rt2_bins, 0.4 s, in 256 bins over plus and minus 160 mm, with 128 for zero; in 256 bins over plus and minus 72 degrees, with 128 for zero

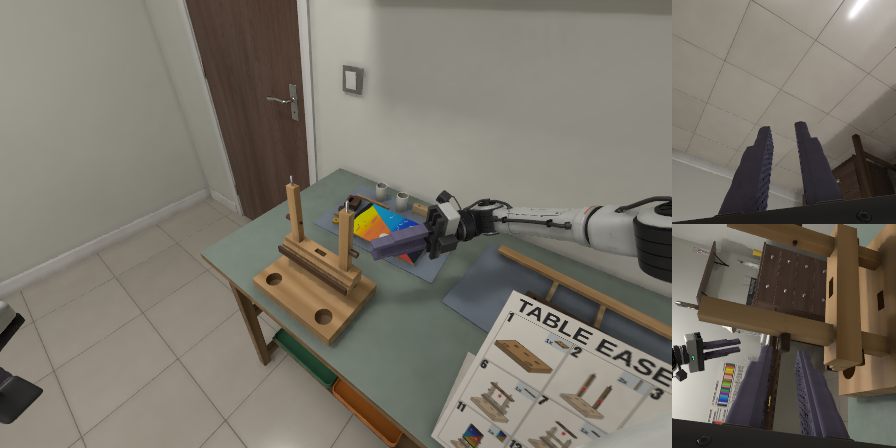R 509 -254 962, 12 98 -15, 8 -16 -98, 24. L 386 307 1013, 27 36 -89, -92 36 -13, 24. Base. Head -20 40. Camera 150 -29 1380, 72 -26 -64, -34 -94 0

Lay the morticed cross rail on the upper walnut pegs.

0 99 63 112 97 141 145 178 128 128 128 128 128 128 208 128 128 128 128 128
